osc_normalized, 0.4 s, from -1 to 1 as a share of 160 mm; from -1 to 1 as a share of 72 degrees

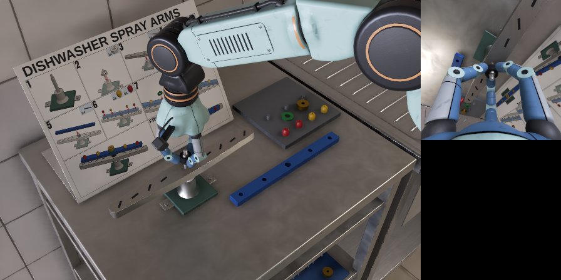R 485 322 112, 0 0 -100, 98 22 0, 17, tips 0 -15 145, 15 9 146, -15 9 145. Camera -116 537 775, 66 -29 -70, -42 -91 -2

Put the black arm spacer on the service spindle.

[0.001, 0.001, -0.107, 0.000, 0.000, 0.000, 0.96, 0.000, 0.000, 0.000, 0.000, 0.000, 0.000, 0.000, 0.000, 0.000]
